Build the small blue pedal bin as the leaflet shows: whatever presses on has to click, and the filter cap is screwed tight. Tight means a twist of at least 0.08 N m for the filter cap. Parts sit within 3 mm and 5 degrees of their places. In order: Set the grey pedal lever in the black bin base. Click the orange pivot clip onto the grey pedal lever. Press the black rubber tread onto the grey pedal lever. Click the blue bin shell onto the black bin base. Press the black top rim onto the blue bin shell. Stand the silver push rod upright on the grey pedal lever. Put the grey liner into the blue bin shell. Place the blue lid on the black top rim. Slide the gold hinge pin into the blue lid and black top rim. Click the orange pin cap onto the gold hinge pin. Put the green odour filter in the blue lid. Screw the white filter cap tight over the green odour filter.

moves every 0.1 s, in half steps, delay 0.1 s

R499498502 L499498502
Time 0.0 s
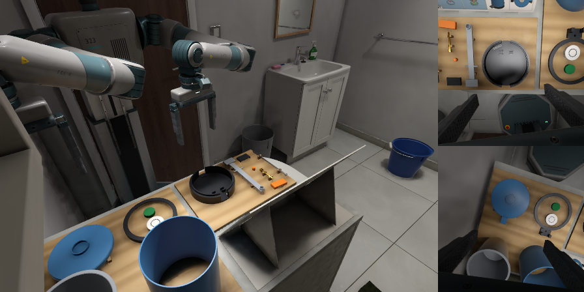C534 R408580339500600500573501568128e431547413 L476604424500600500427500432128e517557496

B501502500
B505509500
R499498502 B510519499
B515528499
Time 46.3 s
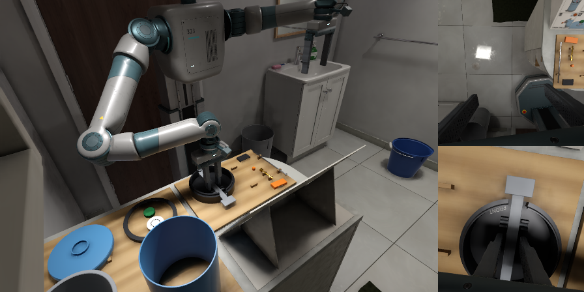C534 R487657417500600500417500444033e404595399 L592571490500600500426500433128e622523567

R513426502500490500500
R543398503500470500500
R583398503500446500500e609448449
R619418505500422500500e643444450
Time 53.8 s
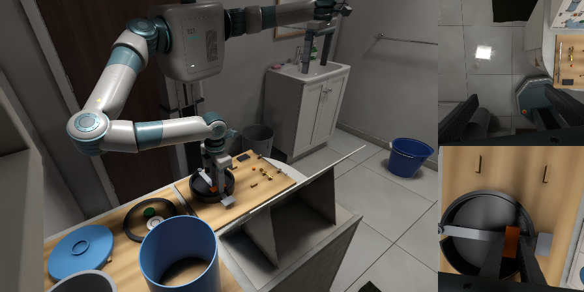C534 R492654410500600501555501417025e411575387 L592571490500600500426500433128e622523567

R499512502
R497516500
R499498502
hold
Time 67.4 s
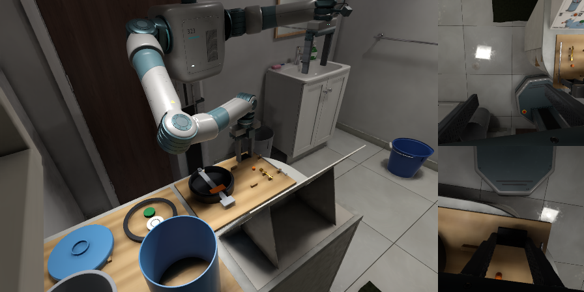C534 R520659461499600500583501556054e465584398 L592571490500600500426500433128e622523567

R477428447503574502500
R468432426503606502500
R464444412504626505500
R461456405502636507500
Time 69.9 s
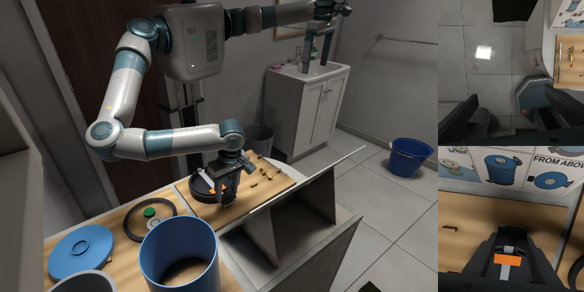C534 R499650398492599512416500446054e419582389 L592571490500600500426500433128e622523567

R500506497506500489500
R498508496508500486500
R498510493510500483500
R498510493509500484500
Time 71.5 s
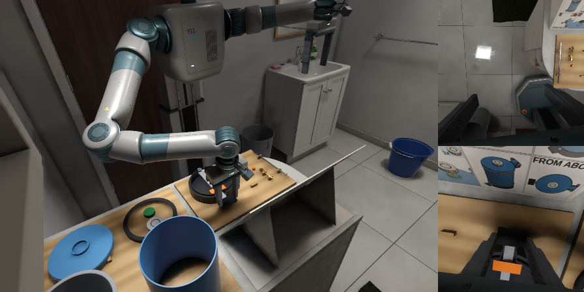C534 R500654397498599514416506446054e416584390 L592571490500600500426501433128e622523567

R494512501
R496512502
R498510503
R499508502
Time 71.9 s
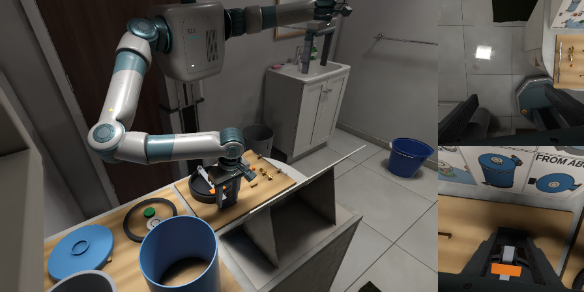C534 R499656397493599512416500446054e419585391 L592571490500600500426500433128e622523567

R499506502
R500506500
R500508500
R499498502
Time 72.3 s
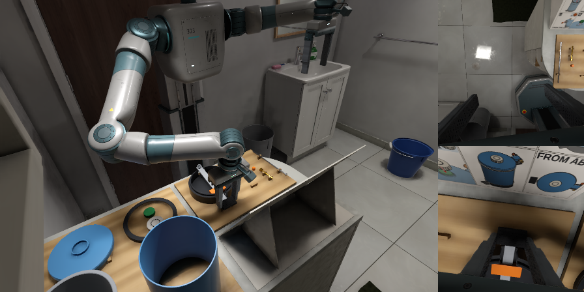C534 R499657397493599512416500446054e419585391 L592571490500600500426500433128e622523567

R500498500
hold
hold
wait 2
R500498500500500500515
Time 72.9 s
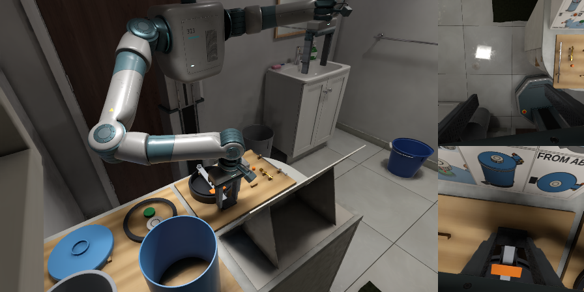C534 R499657397493599512416500446054e419585391 L592571490500600500426500433128e622523567

R500498500498500499512
hold
hold
R497498500
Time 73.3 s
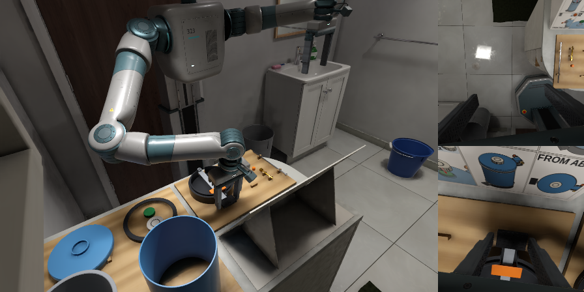C534 R500657397493599512416500446066e420585391 L592571490500600500426500433128e622523567

R497476498
R496444495
R492402474500502500500
R484368448498504499500
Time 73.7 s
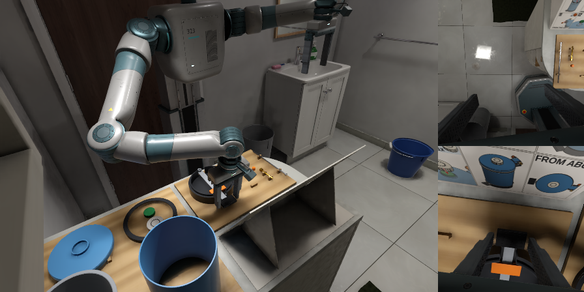C534 R499655396493599511416500446066e419584390 L592571490500600500426500433128e622523567

R480346420497506498500
R481336403495508496464
R483338390494510498500e492400464
R483346380492510497500e492386464
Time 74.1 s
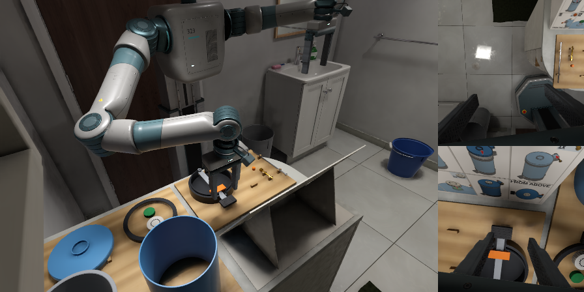C534 R498637388494599510415500447066e416573386 L592571490500600500426500433128e622523567

R482352371492510497500e497386468
R479358366492512497500e498386473
R479366359491512496500e503396480
R478374353491514496500e515406484
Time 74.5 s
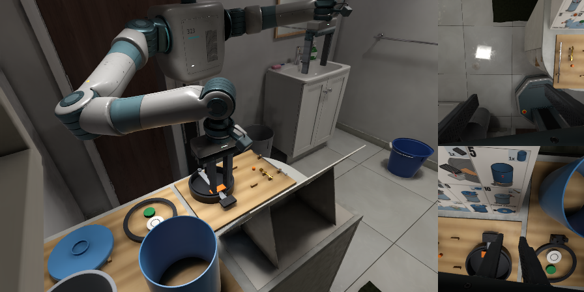C534 R496613370496600507412500452030e415556380 L592571490500600500426501433128e622523567

R480412351489512494500
R482462355489512494500
R487520388491510496500
R493562427
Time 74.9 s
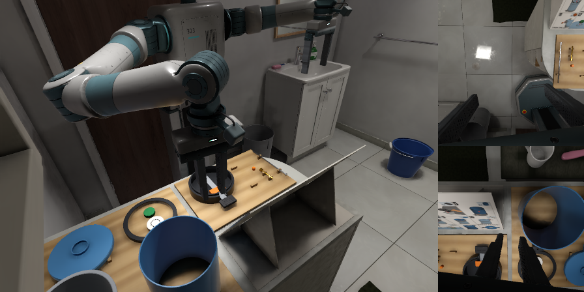C534 R492596344500600503409501459030e417544378 L592571490500600500426501433128e622523567

R497568465
R498550486
hold
hold
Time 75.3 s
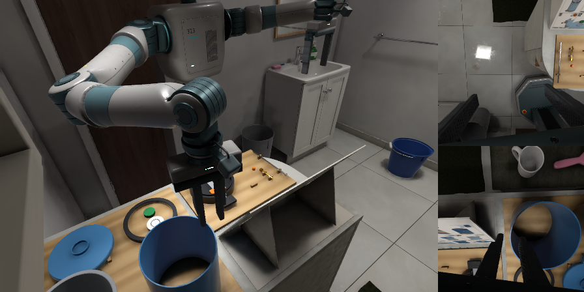C534 R492604335501600500408501461030e418547379 L592571490500600501426501433128e622523567

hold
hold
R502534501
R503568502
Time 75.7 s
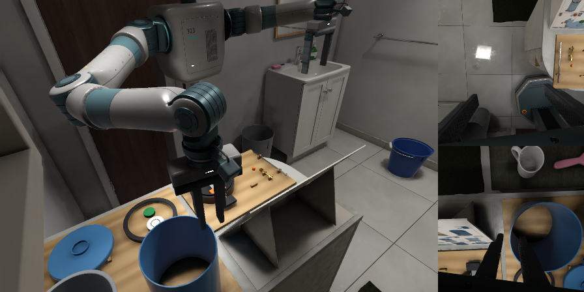C534 R492605335501600500408501461030e418548379 L592571490500600500426501433128e622523567

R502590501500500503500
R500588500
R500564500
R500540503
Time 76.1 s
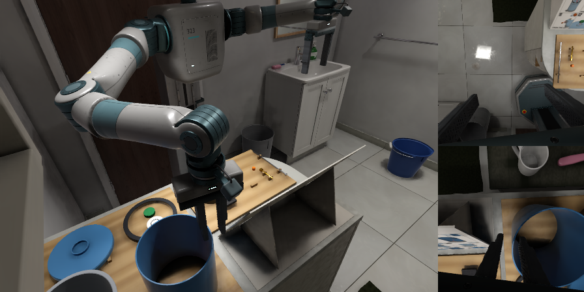C534 R492616334500600500408500461031e419553379 L592571490500600500426501433128e622523567

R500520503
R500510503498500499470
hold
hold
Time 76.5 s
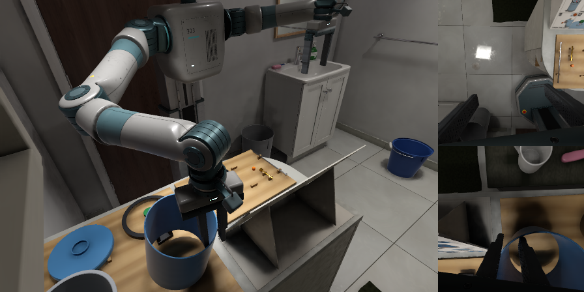C534 R492622335499600500408500462018e420555380 L591571490500600500426501433128e622523567

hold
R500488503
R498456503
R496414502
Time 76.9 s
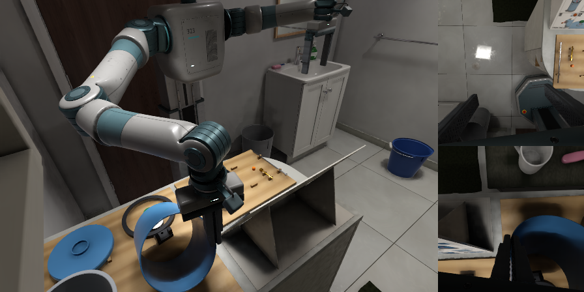C534 R492622334500600500408500461005e420555380 L592571490500600501426501433128e622523567

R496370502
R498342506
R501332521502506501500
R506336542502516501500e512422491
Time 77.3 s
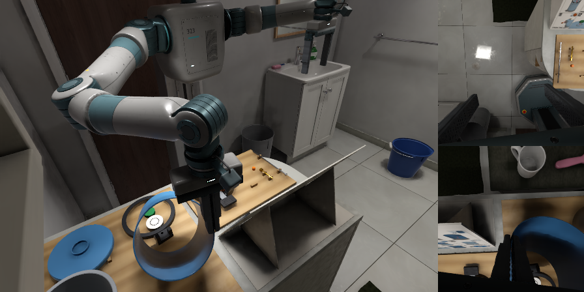C534 R492607334501600499408501461004e418549379 L591571490500600501426501433128e622523567

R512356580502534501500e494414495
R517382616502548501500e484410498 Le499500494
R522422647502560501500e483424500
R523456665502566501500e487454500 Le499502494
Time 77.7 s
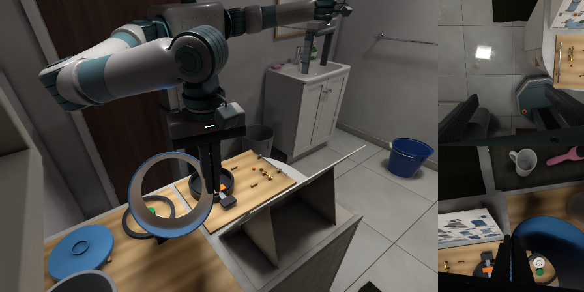C534 R494584343501600499403501475004e417536378 L592571490500600501426501433128e622523567

R522486670502568501500e494482501
R521506671503570502500e506500499
R519522673503570502500e514508498
R520538676503570502500e528516496
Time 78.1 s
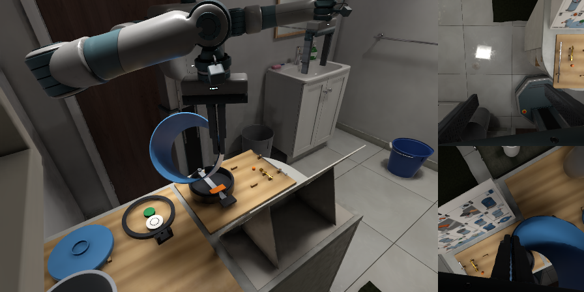C534 R497579364501600498400501505004e414531378 L591571490500600501426501433128e622523567

R518556675503568502500e538524496
R517574666504562501500e545534497
R512600637504552501500e541552499
R509620604504540501500e533564500
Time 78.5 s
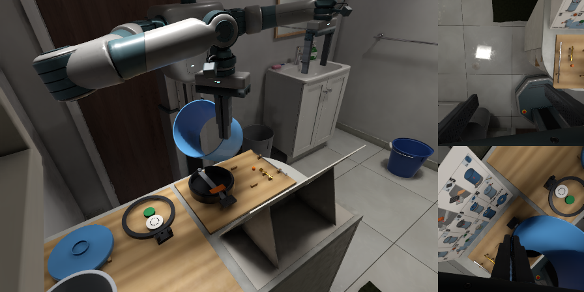C534 R501587393501600498411502545004e418533378 L592571490500600500426500433128e622523567

R502626564e520568503
R497614533e509562504
R496576512e502542504
R495540506
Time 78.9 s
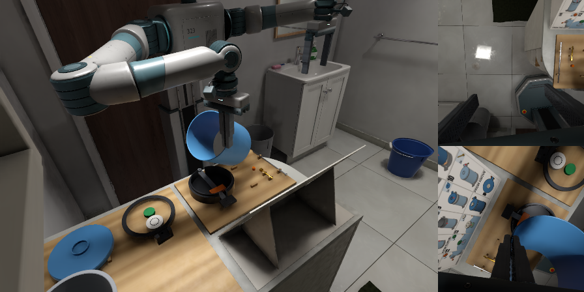C534 R502605405500600498420501560004e422542378 L592571490500600500426500433128e622523567

hold
hold
R497502500
hold
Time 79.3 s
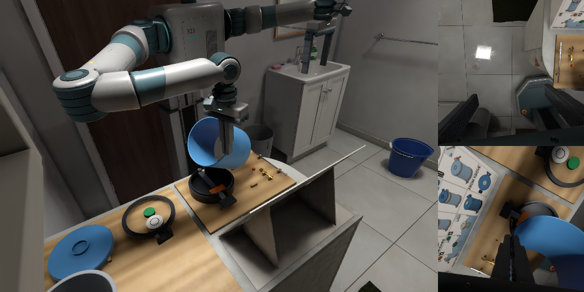C534 R502610406501600501420500560004e421545378 L592571490500600500426500433128e622523567

R498498499
R506482495497490500500
R514466488497478500500
R530460477497456500500
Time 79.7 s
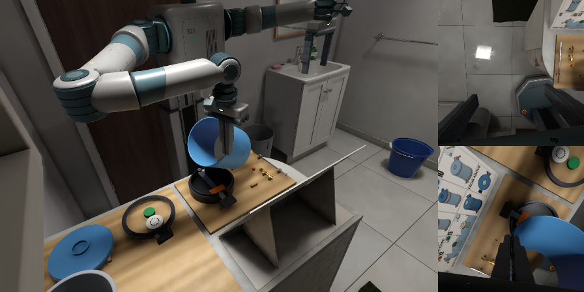C534 R502610406501600501420500560004e421545378 L592571490500600500426500433128e622523567

R544464468499436502500
R551472466502422501500
R554476468502414501500
R548482476503410500500
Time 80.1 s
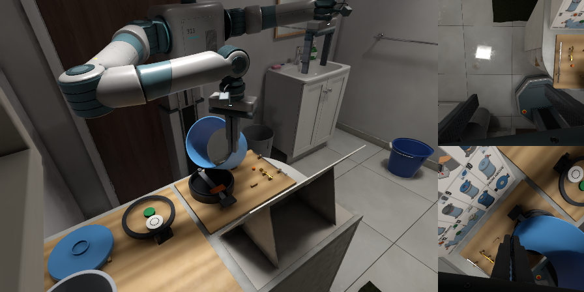C534 R508605401500600499406500535004e426542378 L592571490500600500426501433128e622523567

R542484484503408500500e542490501
R530486493502406501500e534490501
R523486500502406501500e532488501
R511488508502406501500e524488501
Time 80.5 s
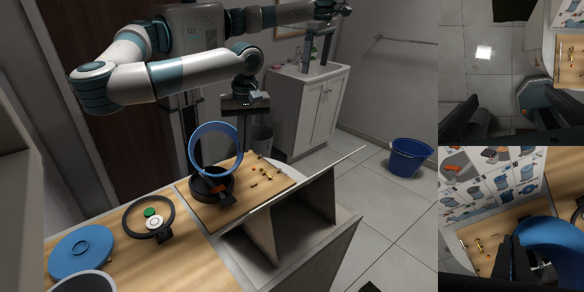C534 R514603398500600500400500493004e432541378 L592571490500600500426501433128e622523567

R502490517502408501500
R492492524502408501500
R481492528500408503500
R473492529500412503500
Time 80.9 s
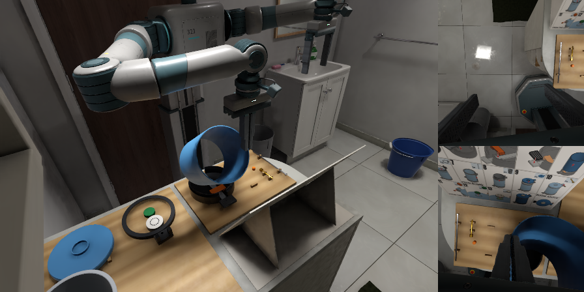C534 R516601400500600500420500441004e434539378 L592571490500600500426500433128e622523567

R467492530500420503500
R473494522502444501500
hold
R490496507
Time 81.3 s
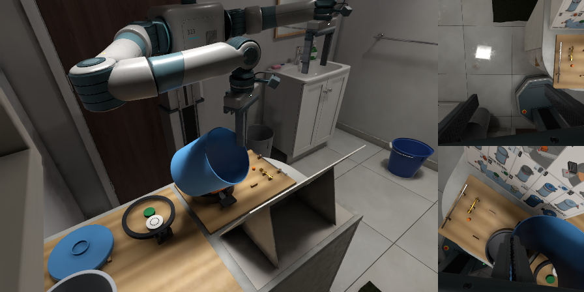C534 R512601404500600499452499412004e432539378 L592571490500600500426500433128e622523567

R495496504499496502500
hold
R497496500496498502500
hold
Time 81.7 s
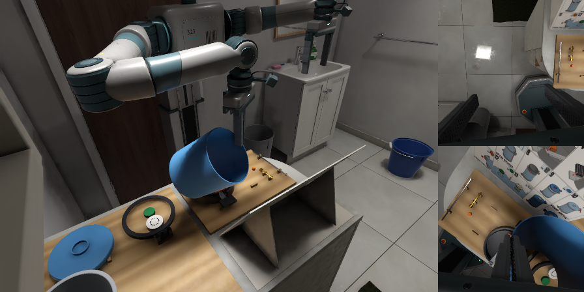C534 R511601405500600500457500410004e431539378 L592571490500600500426500433128e622523567

hold
R485494519496478495500
R472490537497458488500
R457484553495438481500
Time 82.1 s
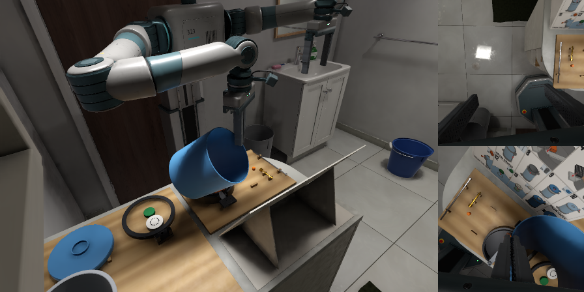C534 R511600404499600499458499409004e431539378 L592571490500600500426500433128e622523567

R447480557497430478500
R439480554498424476500e401500505
R432482546501422476500e382500511
R427486537503422477500e364502517
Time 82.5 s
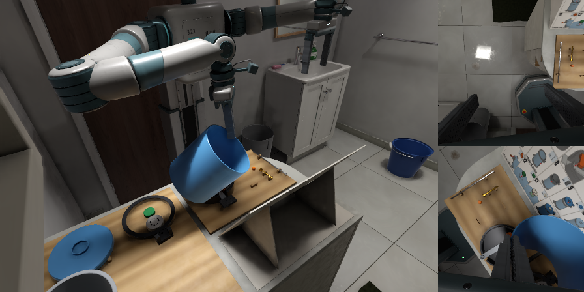C534 R506599412511599498488499401004e419540378 L592571490500600500426500433128e622523567

R421490531505422476500e357502527
R419490524507424478500
R417492517510424477500
R418490508513424480500
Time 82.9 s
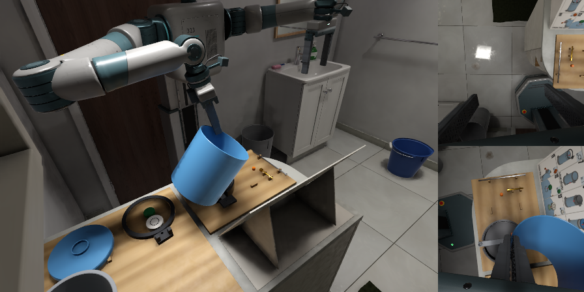C534 R493597418524596510535501406004e398540381 L592571490500600500426500433128e622523567

R417494500515422481500
R423494492516422482500
R428498486518424483500
R435498483519424485500
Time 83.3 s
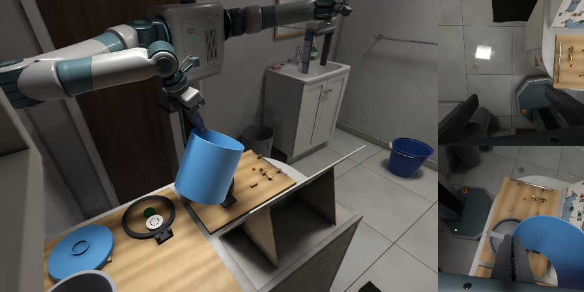C534 R481596418527592529569502428004e378540389 L591571490500600500426500433128e622523567

R440500480521424486500
R447502477521424489500
R453506482523428490500
R463516509533444490500
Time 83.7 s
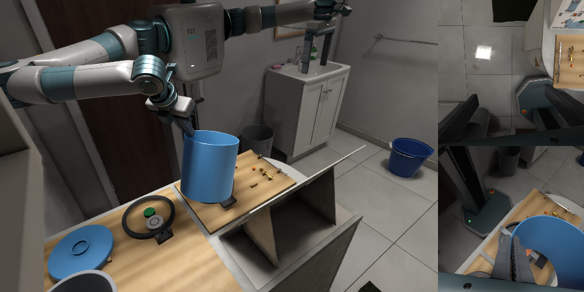C534 R472596416520586547590503457004e374541391 L591571490500600500426500433128e622523567

R474526541543462490500e524530491
R484534561544480491500e511534498
R490534566538492493500e507528500
R495526549524498495500
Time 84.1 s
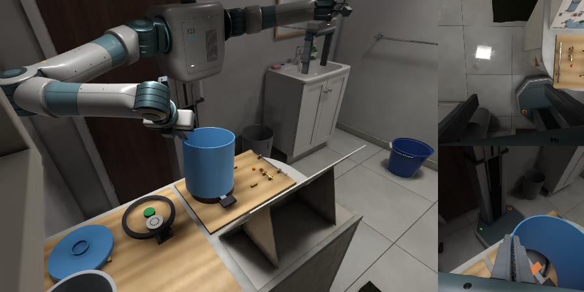C534 R466600418507572569599503487004e378546390 L592571490500600501426501433128e622523567

R498514529512500497500
hold
hold
hold
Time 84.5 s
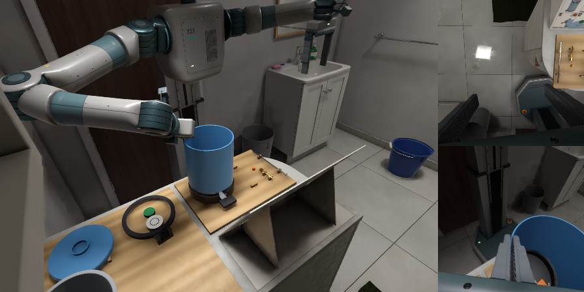C534 R466604424507565576599503488004e378548390 L591571490500600500426501433128e622523567

R499498502500500497500
hold
hold
R499498502501500498500
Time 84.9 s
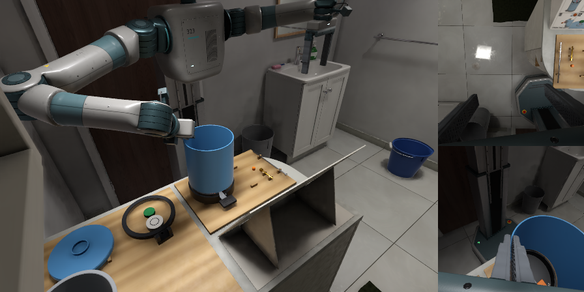C534 R466604424508565576599502488004e378548390 L591571490500600501426501433128e622523567

R499500502502500497500
R498504503
R498508503
R499512504
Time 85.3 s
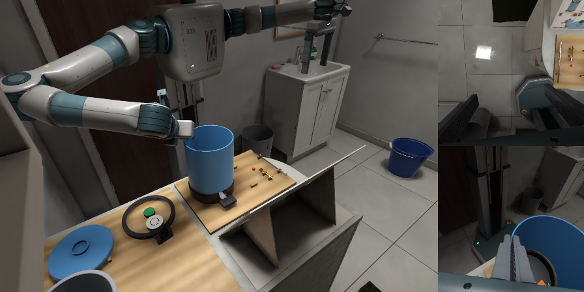C534 R466604424508564577599502488004e378549390 L592571490500600501426501433128e622523567

R500514503
R500514503
R499514502
R499514502
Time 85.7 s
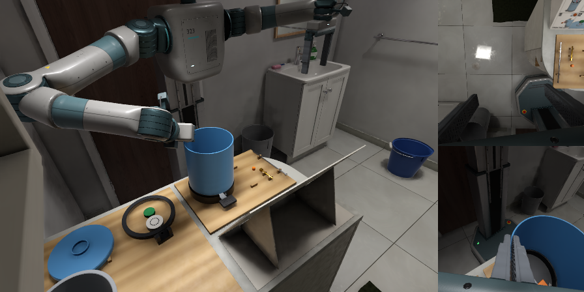C534 R466607424508564577599502488004e378549390 L591571490500600500426501433128e622523567

R499514502
R500514503
R500498503
hold
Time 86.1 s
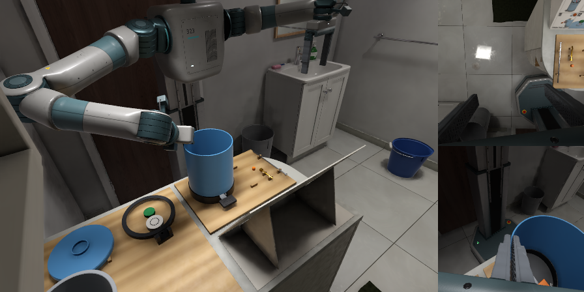C534 R465608424508563577599501488004e378550390 L591571490500600500426501433128e622523567

hold
hold
hold
hold
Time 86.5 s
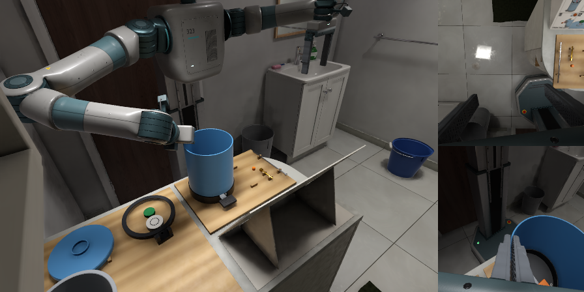C534 R465608424508563577599502488004e378550390 L591571490500600501426501433128e622523567

R502498504498500499514
hold
hold
hold
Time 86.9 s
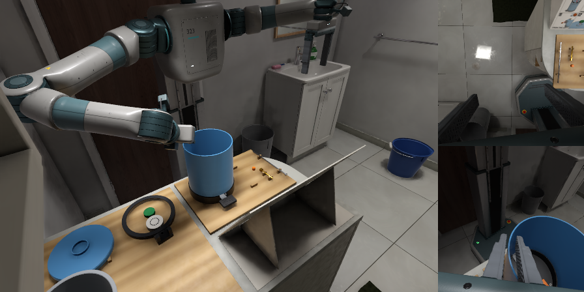C534 R466608424508564577599501488018e378550390 L592571490500600500426501433128e622523567

R499496502
R497470500
R496436499498498499500
R481424488486484485500
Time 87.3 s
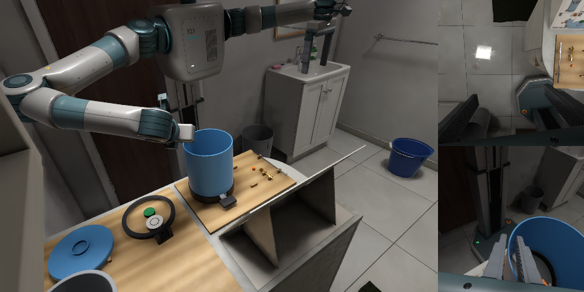C534 R466606424508564576599501488018e378550390 L591571490500600501426501433128e622523567

R464438478467464467500
R445484463447440450500
R435534453434422442500
R428578446428408443500
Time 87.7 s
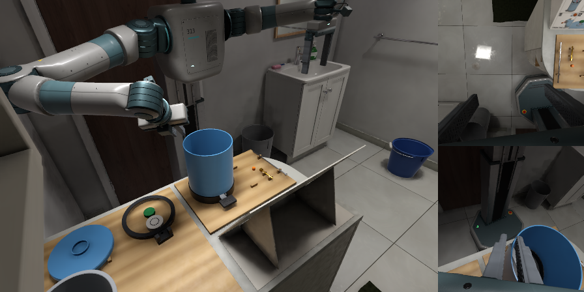C534 R462598421507572569599487503018e373545392 L592571490500600501426501433128e622523567

R427606444426398449514
R426622442426392459500
R426630442429390468500
R429634444433394479500
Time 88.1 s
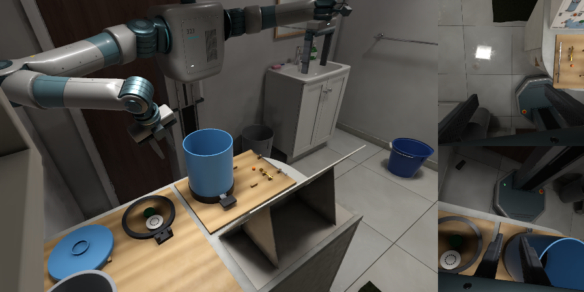C534 R449615411503594535572474564032e364543398 L591571490500600500426501433128e622523567

R435636450437400487500
R449630464450420493500
R467618477467446497500
R483586490481470498500
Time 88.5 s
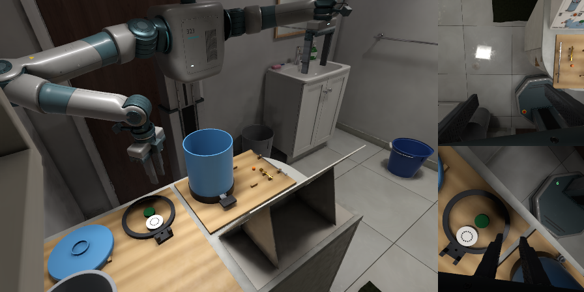C534 R440636404501600505530495595032e358543402 L591571490500600500426500433128e622523567

R492550497
hold
hold
hold
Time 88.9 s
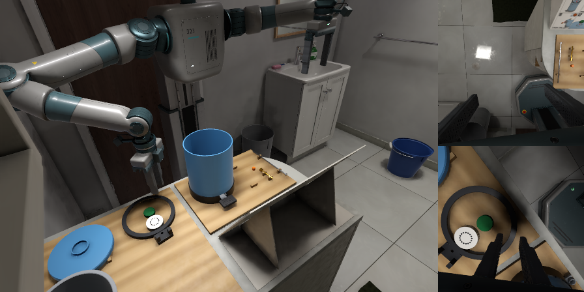C534 R438645403501600500521500598032e359546402 L592571490500600501426501433128e622523567

hold
R484524508499488502500
R473550512500478503500
R472572514500476503500e508516496
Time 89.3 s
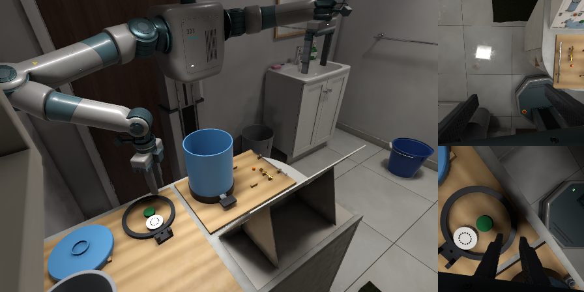C534 R438646403500600500519500598032e358546402 L591571490500600500426501433128e622523567

R482576511
R491560506
R496538505
R496518502
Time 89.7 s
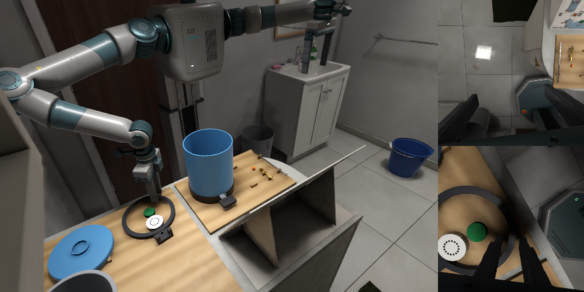C534 R435657404499600500510500600032e360549402 L591571490500600500426501433128e622523567

R498506503500500500468
hold
hold
hold
